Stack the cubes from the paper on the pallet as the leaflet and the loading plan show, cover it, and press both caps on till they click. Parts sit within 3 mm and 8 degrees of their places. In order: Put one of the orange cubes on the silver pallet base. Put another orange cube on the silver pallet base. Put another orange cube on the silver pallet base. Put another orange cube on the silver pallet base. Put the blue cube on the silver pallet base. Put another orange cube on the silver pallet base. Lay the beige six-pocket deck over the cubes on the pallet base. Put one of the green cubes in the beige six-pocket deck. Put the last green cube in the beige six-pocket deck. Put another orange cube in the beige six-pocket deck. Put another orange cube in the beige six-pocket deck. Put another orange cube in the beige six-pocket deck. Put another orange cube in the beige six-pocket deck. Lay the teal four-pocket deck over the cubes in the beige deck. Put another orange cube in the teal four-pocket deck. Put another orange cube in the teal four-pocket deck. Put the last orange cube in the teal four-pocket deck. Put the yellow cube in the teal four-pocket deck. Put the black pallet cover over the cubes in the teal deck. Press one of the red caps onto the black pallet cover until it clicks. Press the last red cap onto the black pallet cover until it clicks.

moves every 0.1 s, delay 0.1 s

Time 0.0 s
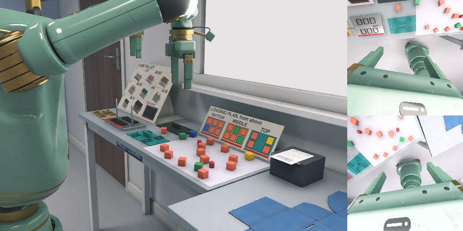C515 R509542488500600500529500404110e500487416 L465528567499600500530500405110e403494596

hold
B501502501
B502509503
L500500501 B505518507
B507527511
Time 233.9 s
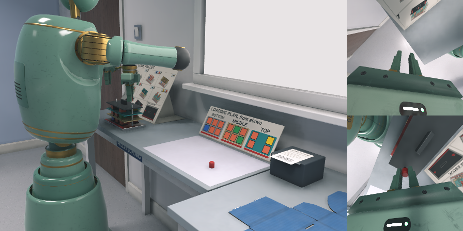C515 R453580614500600500517500598017e507528567 L406578714500600500474500403020e334519708

R506510496
R505511496
R501509498
R500505500
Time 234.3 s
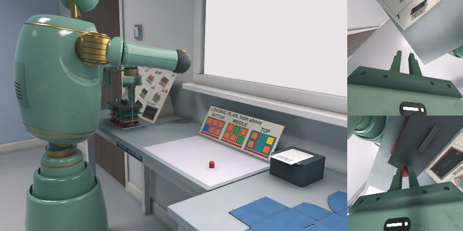C515 R454585613500600500517500598017e508531564 L406578714500600500474500403020e334519708

hold
hold
hold
R500502500
R500504500
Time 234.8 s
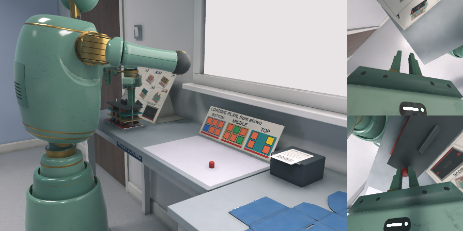C515 R454585613500600500517500598017e507532564 L406578714500600500474500403020e334519708

R500505500
R500505500
R500505500
R500504500
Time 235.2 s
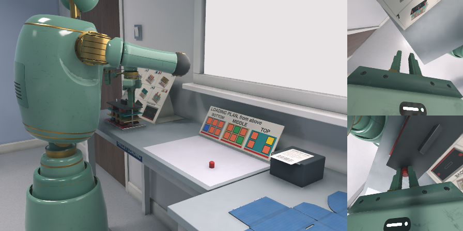C515 R454587613500600500518500598017e507533564 L406578714500600500474500403020e334519708

R500506500
R501506500
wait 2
R500504500
R500502500
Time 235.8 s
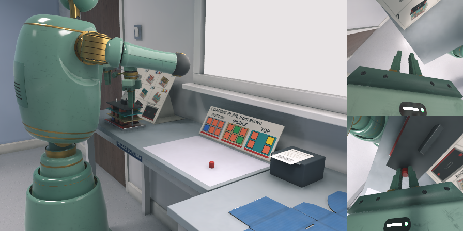C515 R454587613500600500518500598017e507533564 L406578714500600500474500403020e334519708

R500501500
R500499500
hold
R500498500
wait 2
R500499500
R500500500500500500515
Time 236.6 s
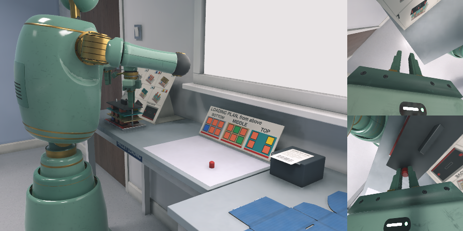C515 R454587613500600500518500598017e507533564 L406578714500600500474500403020e334519708

R500500500500500500510
hold
hold
hold
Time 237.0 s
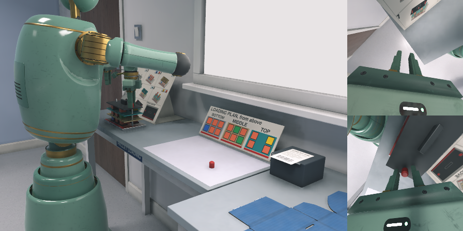C515 R454587613500600500518500598032e507533564 L406578714500600500474500403020e334519708

hold
R499498500
R499487499e501493501
R500476499
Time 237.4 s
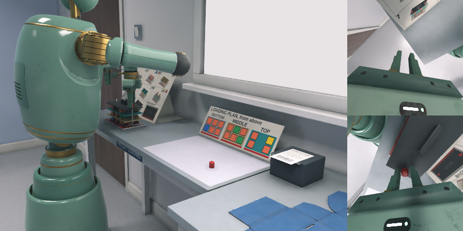C515 R454585613500600500517500598027e507532564 L406578714500600500474500403020e334519708

R503473497
R508477493499500501504
R519484484
R529491475498500502500
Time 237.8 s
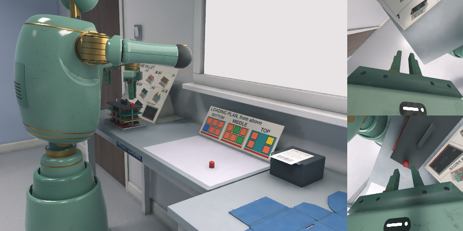C515 R458576610499600500518500598031e510524560 L406578714500600500474500403020e334519708

R536498468498501503500
R539502465498501503500e506509440
R540505462
R540505461499500501500
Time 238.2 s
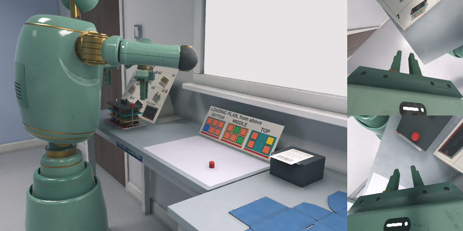C515 R474576596495600498518503598031e513527535 L406578714500600500474500403020e334519708

R538505460
R537506459499500500500
R536507457
R534507457500501499500
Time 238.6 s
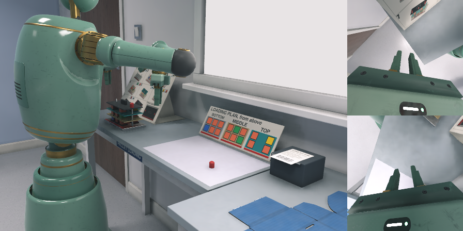C515 R490579579495600497518504598031e508527510 L406578714500600500474500403020e334519708

R532507455500501498500
R532508454
R531508454501500498500
R529509454501501498500
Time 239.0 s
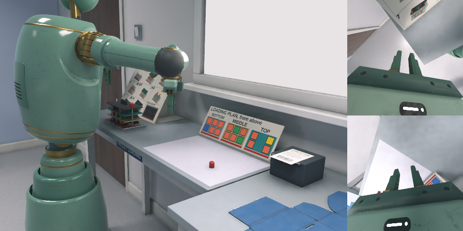C515 R504582559497600498519503598031e496524489 L406578714500600500474500403020e334519708

R527509453501501498500
R527510453
R526510453501500499500
R526511452
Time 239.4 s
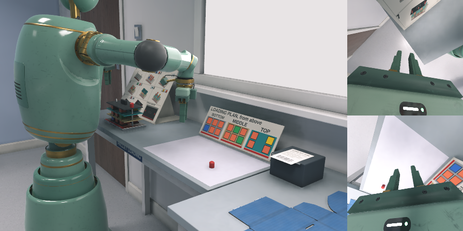C515 R514586542498600499520502598031e487519479 L406578714500600500474500403020e334519708

R525512452
R525513452500501499500
R525513452
R523514452
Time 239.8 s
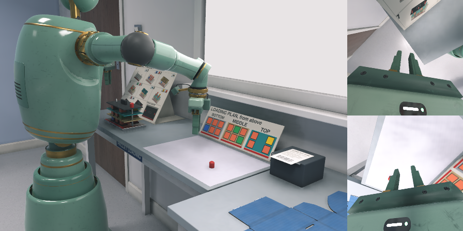C515 R526592519499600499521501598031e477514472 L406578714500600500474500403020e334519708

R522516455500500498500
R521518459
R516520469
R510519481
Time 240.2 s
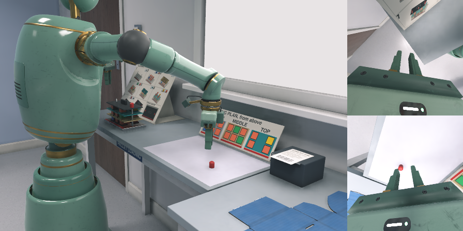C515 R534598503500600499521501598031e476513471 L406578714500600500474500403020e334519708

R504512492
R501504498
hold
R500499501501501500500
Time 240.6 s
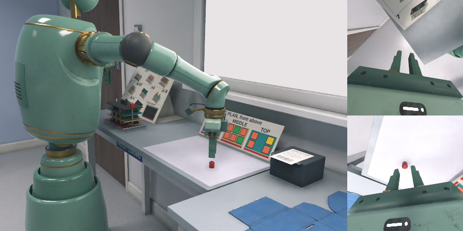C515 R536602499500600499520501598031e478514472 L406578714500600500474500403020e334519708

hold
R499500500500500500500
hold
hold
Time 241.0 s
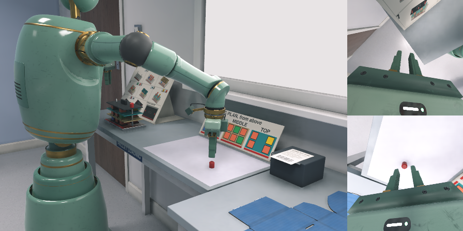C515 R536602500500600500521500598031e478514472 L406578714500600500474500403020e334519708

R500499500
hold
R500501500
R499509499
R498517498
R499519499
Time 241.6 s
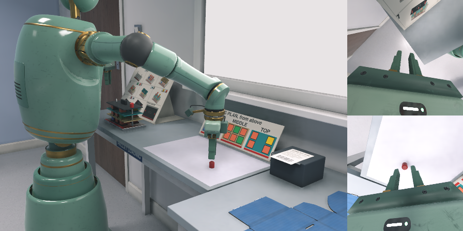C515 R535606499500600500521500598031e479515473 L406578714500600500474500403020e334519708

R500517499
R499513500
R499509500
R500504500
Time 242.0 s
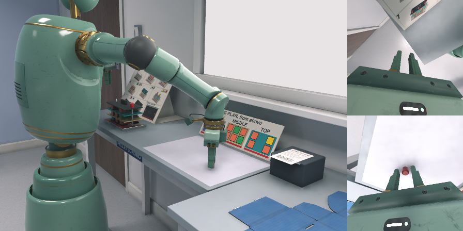C515 R535611499500600500521500598031e480517474 L406578714500600500474500403020e334519708

hold
hold
R500500500500500500476
hold
hold
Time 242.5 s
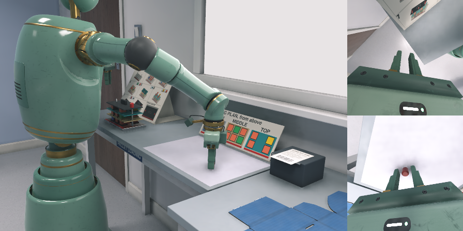C515 R535612499500600500521500598017e481517474 L406578714500600500474500403020e334519708

hold
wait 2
R499487499
R499474500e489493492
R499460502
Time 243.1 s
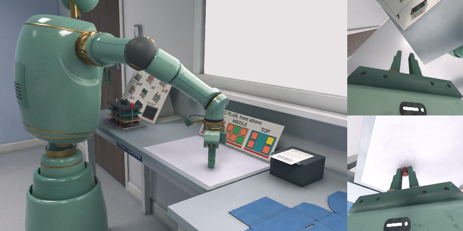C515 R535609499500600500521500598017e479516473 L406578714500600500474500403020e334519708

R498454504
R495453509
R493456516
R489463524
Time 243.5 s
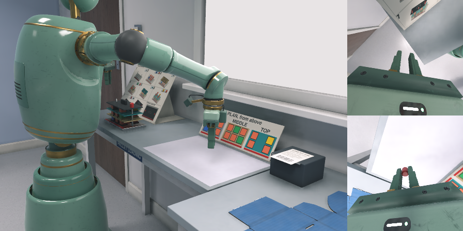C515 R534590502501600500521500598017e473511470 L406578714500600500474500403020e334519708

R486471532
R482480540
R479487546
R478494549
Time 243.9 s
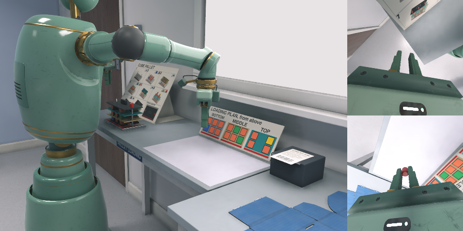C515 R529580514501600500521500598017e473511470 L406578714500600500474500403020e334519708

R477498551500499501500
R477500552
R476500551
R474500551
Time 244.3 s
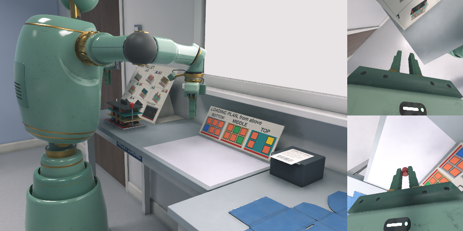C515 R520578535500600499521501598017e481515475 L406578714500600500474500403020e334519708

R473500550500499500500
R472499549e530518531
R470499548
R468499546
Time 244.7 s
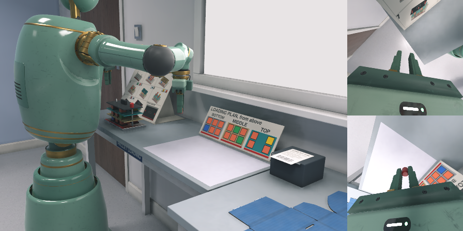C515 R507578559500600500520500598017e497525490 L406578714500600500474500403020e334519708

R466500544
R464500543500499500500
R463500542
R462499542
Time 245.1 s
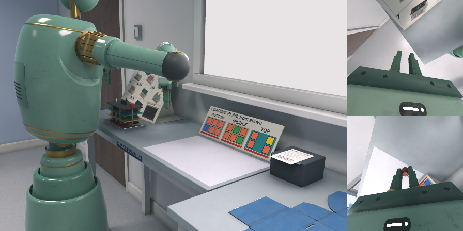C515 R494579576500600499519501598017e505530505 L406578714500600500474500403020e334519708

R462499542
R462500541
R461500541
R461499542
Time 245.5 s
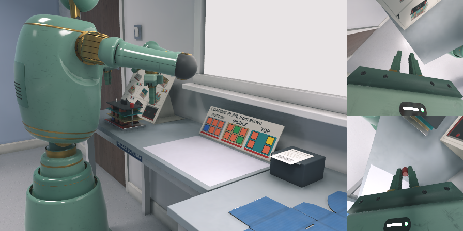C515 R478579594501600499519500598017e512531531 L406578714500600500474500403020e334519708

R462499542501499500500
R462500542
R462500542e484501559
R462499542e479502556
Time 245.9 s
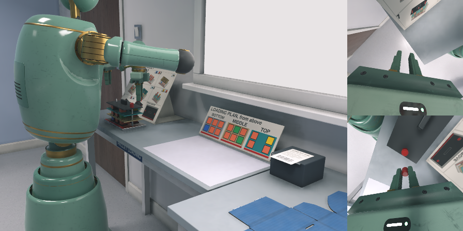C515 R462579611501600499518500598017e510529558 L406578714500600500474500403020e334519708

R463499542e475501552
R462499542e471500550
R462500542e468501546
R463501542501499501500e466502542
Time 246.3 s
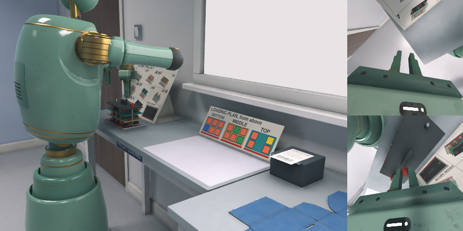C515 R446579629501600499518501598017e499529581 L406578714500600500474500403020e334519708

R466501539e466503536
R472503531e471505527
R480503523e478505518
R490502513
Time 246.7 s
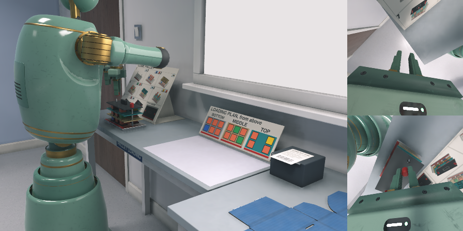C515 R431580646500600499517501599017e483530599 L406578714500600500474500403020e334519708

R497501505
hold
hold
hold
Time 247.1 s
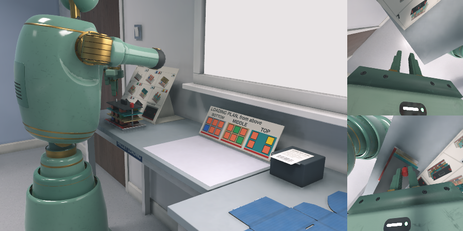C515 R429580648500600500517500599017e482531599 L406578714500600500474500403020e334519708

hold
hold
R503505498
R505511497
R504512498
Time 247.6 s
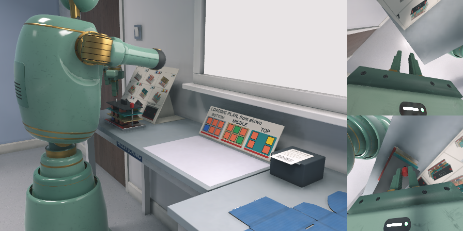C515 R430582647500600500517500599017e483532598 L406578714500600500474500403020e334519708

R501509499
R500505500
hold
hold
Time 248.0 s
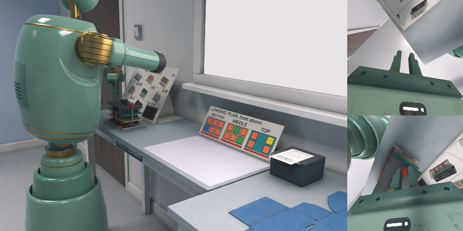C515 R431585647500600500517500599017e483534598 L406578714500600500474500403020e334519708

hold
R500502500
R500504500
R500505500
R500505500
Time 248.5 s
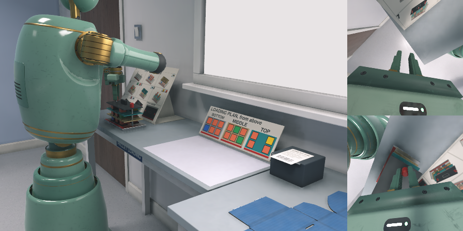C515 R431587647500600500517500599017e483535598 L406578714500600500474500403020e334519708

R500505500
R500506500
R500507501
R500508501
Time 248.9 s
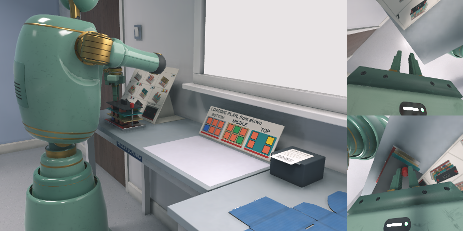C515 R430587647500600500517500599017e483536597 L406578713500600500474500403020e334519708

hold
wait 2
R500504500
R500502500
R500500500
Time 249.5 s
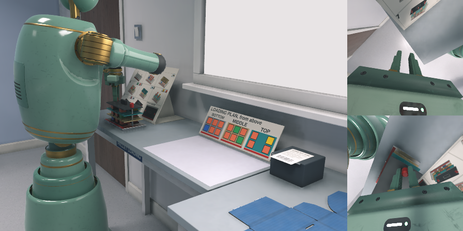C515 R430587647500600500517500599017e483536597 L406578714500600500474500403020e334519708

R500499500
hold
R500498500
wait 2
R500499500
R500500500500500500515
R500500500500500500510
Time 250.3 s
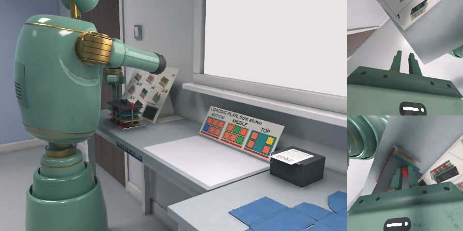C515 R430587647500600500517500599017e483536597 L406578714500600500474500403020e334519708

hold
hold
R499498499
R499488499
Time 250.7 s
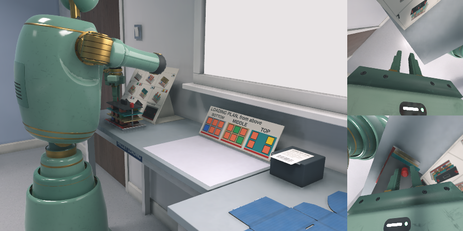C515 R431587647500600500517500599027e483536597 L406578714500600500474500403020e334519708

R500477499e501485503
R501472498
R501473494500500500523
R502474487
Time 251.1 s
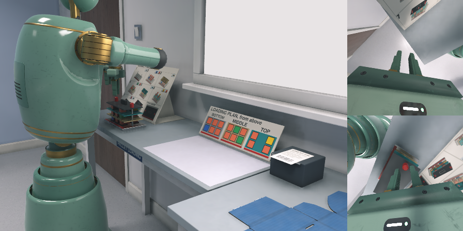C515 R431577646500600500517500599047e484528598 L406578714500600500474500403020e334519708

R503474479
R505475472
R506476466e517478484
R507477461e518479481
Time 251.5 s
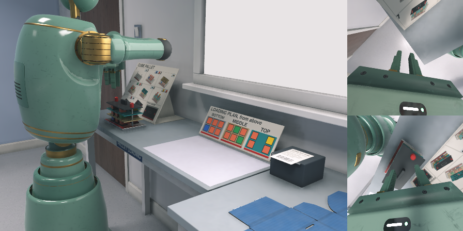C515 R433566635500600501517499599050e491518593 L406578714500600500474500403020e334519708

R507479459e518479479
R506483465e514482482
R504488473498500500500e510486486
R502494485e504492493
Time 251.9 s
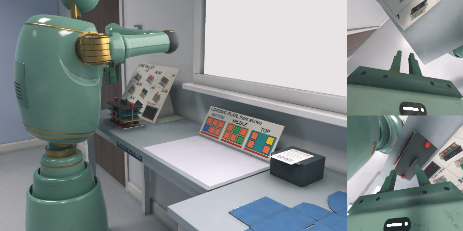C515 R435559621500600501517499599050e497511585 L406578714500600500474500403020e334519708

Re501497498
hold
hold
hold
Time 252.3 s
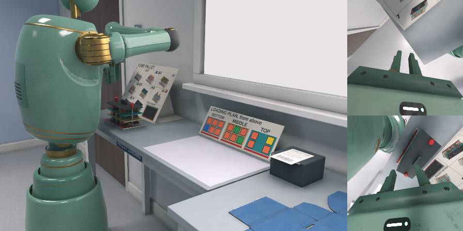C515 R435558620500600500517500599050e498510585 L406578714500600500474500403020e334519708

hold
hold
hold
hold
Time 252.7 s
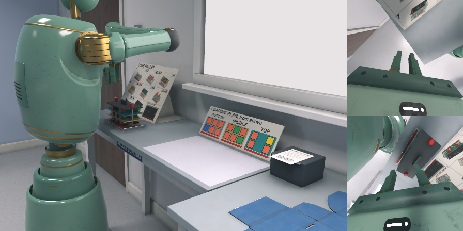C515 R435558620500600500517500599050e498510585 L406578714500600500474500403020e334519708

hold
hold
